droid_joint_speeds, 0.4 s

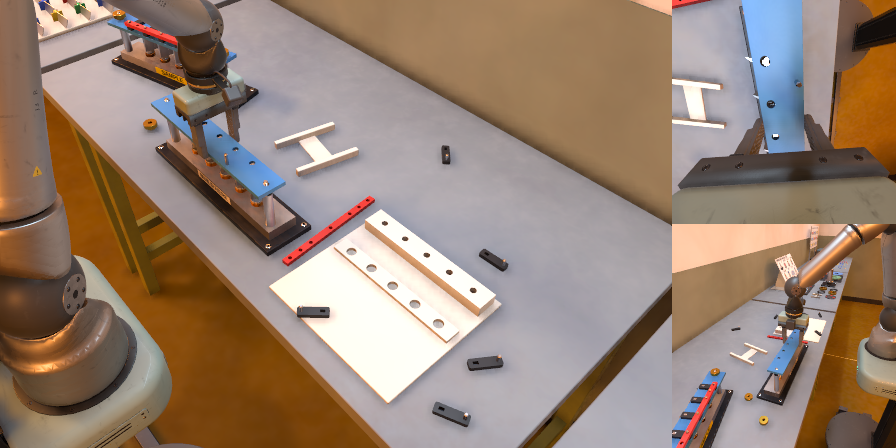R joints -40 16 -14 118 6 46 112, 417 195 130, 0 0 -100, -100 0 0, 56. Torso joints 530. Camera 24 -570 782, 46 52 -72, 75 -66 -1

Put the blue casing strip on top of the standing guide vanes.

[0.00, 0.03, 0.01, 0.03, 0.01, -0.06, -0.01, 0.58, 0.000]
